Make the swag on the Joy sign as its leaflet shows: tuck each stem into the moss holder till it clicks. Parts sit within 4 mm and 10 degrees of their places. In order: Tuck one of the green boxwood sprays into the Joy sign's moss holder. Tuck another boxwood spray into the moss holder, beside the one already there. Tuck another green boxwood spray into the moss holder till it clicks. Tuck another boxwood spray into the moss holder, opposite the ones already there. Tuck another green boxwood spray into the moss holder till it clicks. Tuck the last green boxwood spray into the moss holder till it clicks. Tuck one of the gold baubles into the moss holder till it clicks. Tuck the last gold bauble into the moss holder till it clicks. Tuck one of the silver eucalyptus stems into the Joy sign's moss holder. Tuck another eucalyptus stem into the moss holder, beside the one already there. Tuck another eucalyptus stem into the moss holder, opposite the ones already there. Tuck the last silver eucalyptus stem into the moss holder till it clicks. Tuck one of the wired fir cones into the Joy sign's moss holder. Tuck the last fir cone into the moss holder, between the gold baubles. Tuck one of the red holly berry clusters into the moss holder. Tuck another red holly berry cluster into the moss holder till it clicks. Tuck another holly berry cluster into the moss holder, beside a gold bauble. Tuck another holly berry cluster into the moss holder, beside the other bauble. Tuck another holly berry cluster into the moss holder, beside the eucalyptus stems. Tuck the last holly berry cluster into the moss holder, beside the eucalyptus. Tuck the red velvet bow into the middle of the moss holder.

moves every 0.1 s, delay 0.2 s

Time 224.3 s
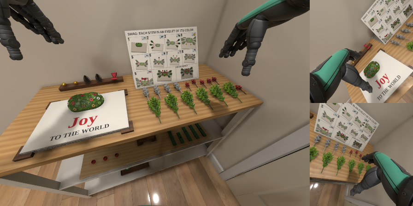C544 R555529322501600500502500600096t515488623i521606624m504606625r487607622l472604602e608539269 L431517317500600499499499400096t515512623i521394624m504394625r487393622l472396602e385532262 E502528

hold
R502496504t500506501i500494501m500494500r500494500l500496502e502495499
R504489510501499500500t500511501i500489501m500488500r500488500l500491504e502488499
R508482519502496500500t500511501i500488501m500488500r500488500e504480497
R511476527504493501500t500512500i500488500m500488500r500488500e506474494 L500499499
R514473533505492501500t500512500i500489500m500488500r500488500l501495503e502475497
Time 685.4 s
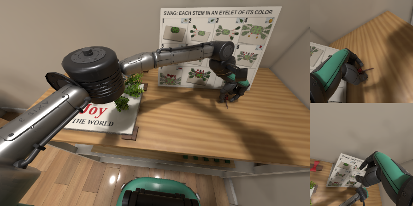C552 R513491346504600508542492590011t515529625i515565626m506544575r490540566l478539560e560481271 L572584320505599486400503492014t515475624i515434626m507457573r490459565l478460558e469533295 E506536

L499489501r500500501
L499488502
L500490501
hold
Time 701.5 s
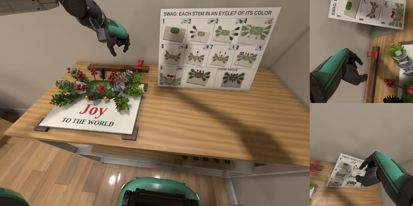C552 R513491346504600508542492590011t515529625i515565626m506544575r490540566l478539560e561481271 L461553366479593530419500442019t515477625i515429625m507457574r490460566l479461560e396509276 E506536

L513507514492519496500
L513509515492519497500
L512511514492518498500
L512512514492518498500
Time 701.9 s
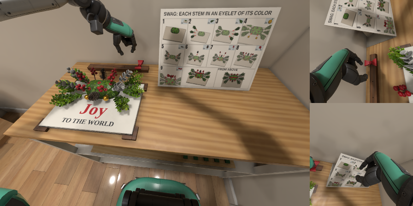C552 R513491346504600508542491590011t515529625i515565626m506544575r490540566l478539560e561481271 L467557372492597523406500465019t515477625i515429625m507457574r490460566l479461560e404514285 E506536

L512513514492518498500
L514518515493515499500
L515522516495512500500
L510522511497507500500
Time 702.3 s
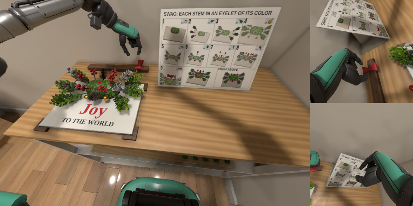C552 R513491346504600508542491590011t515529625i515565626m506544575r490540566l478539560e561481271 L473563377499599513401500490019t515477625i515429625m507457574r490460566l479461560e420520295 E506536

L504519505
L499511502
hold
hold
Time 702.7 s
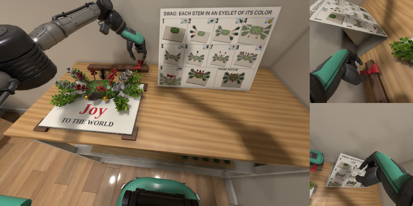C552 R513491346504600508542492590011t515529625i515565626m506544575r490540566l478539560e561481271 L475571380500600510400501496019t515477625i515429625m507457574r490460566l479461560e431525298 E506536

hold
hold
hold
hold
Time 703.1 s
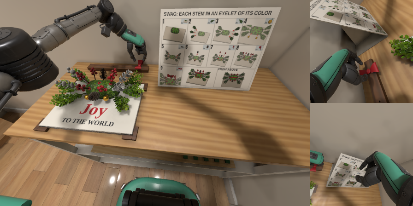C552 R513491346504600508542492590011t515529625i515565626m506544575r490540566l478539560e561481271 L475571380500599510400500496019t515477625i515429625m507457574r490460566l479461560e431525298 E506536

L499506500
L498512499
L498515500e498503500
L499513501
L500510501
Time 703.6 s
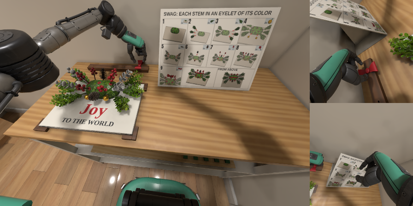C552 R513491346504600508542492590011t515529625i515565626m506544575r490540566l478539560e561481271 L475574380500599510400500496019t515477625i515429625m507457574r490460566l479461560e430527298 E506536

L500508500
hold
hold
Lt500495500i500503500
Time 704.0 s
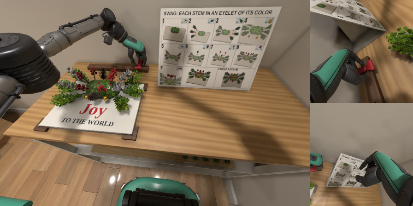C552 R513491346504600508542492590011t515529625i515565626m506544575r490540566l478539560e561481271 L474578381500599510400500496019t515477625i515429625m507457574r490460566l479461560e430528298 E506536

Lt500492500i500505500
Li500505500
Lt500494500i500505500
Lt500494500i500505500
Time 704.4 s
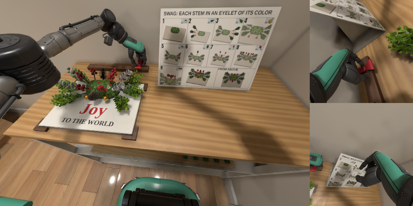C552 R513491346504600508542492590011t515529625i515565626m506544575r490540566l478539560e561481271 L474578381500599510400500496011t515471625i515433626m507457574r490460566l479461560e430528298 E506536

Lt500495500i500505500
Lt500499500i500506500
Lt501496499i501504499
Lt501490497i501508497m500500498r500500498l500500498
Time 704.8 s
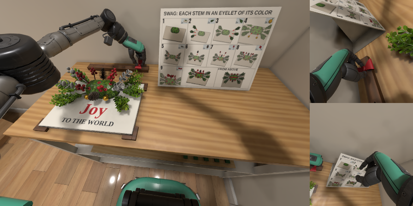C552 R513491346504600508542492590011t515529625i515565626m506544575r490540566l478539560e561481271 L474578381500599510400500496005t515468625i515438626m507457574r490460566l479461560e430528298 E506536

Lt501483494i502512495m500500497r500500497
Lt501483494i502513495m500500497r500500497l501500497
L500496499i502514496m500500497r500500497
L500491499t502485495m500500497r500500497l501500498
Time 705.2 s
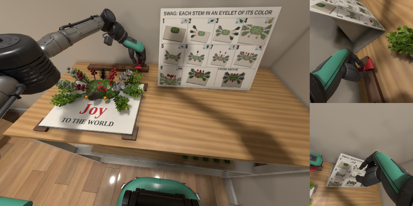C552 R513491346504600507542492590011t515529625i515565626m506544575r490540566l478539560e561481271 L474578381500599510400500496003t515466624i515438625m507457571r490460563l479461558e430528298 E506536

L500484500m500500497r500500497l500500498
L500480500i503515495m500500497r500500497l500500498
L500480500
L500484499m500500497r500499497l500499498
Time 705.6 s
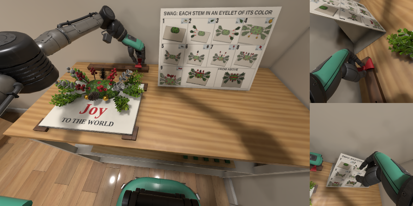C552 R513491346504600508542492590011t515529625i515565626m506544575r490540566l478539560e561481271 L474574381500599510400500496003t515465624i515438626m507456568r490460561l479460555e430525298 E506536

L500490500
Lm500500497l500499498
hold
Lm500499498r499499499l500499498
